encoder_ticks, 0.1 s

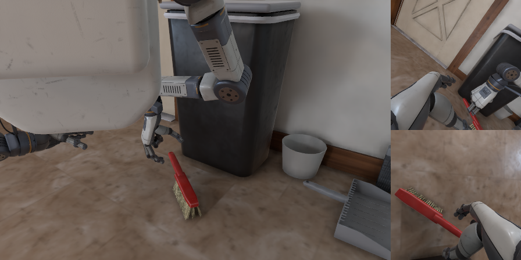R joints 19 30 -59 100 28 -88 -43, 294 -153 134, 10 -66 -75, -12 74 -67, 75, tips 15 2 124, 24 92 126, 6 92 125, -10 40 66, -22 39 60. L joints -27 41 -23 95 -25 36 117, 265 83 221, -1 -96 -28, -100 4 -8, 96, tips 15 12 123, 21 -106 124, 4 -106 125, -13 -107 122, -28 -104 102. Torso joints 16. Camera -494 -109 587, 89 -14 -44, -16 -99 0
2262,2391,1373,3189,2372,1043,1553,75,15,2,124,24,92,126,6,92,125,-10,40,66,-22,39,60,1738,2510,1791,3125,1759,2460,3376,96,15,12,123,21,-106,124,4,-106,125,-13,-107,122,-28,-104,102,16

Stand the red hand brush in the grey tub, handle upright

2257,2385,1368,3160,2365,1069,1546,67,15,8,124,24,83,126,6,87,125,-10,40,66,-21,39,60,1739,2510,1790,3124,1759,2460,3376,96,15,12,123,21,-106,124,4,-106,125,-13,-107,122,-28,-104,102,16
